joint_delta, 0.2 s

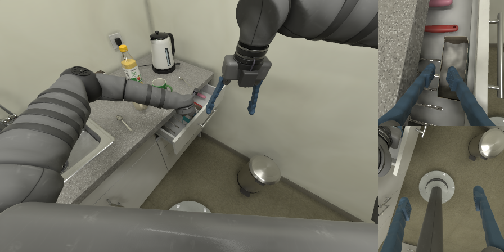R joints 114 37 -90 119 -104 114 -138, 400 -115 363, 0 0 -100, 3 -100 0, 124. L joints 89 18 -116 94 -156 70 -141, 648 34 96, 62 -4 -78, -51 -78 -36, 23. Camera 95 4 659, 61 3 -79, 5 -100 0

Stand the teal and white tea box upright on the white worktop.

L476480498444498473494500
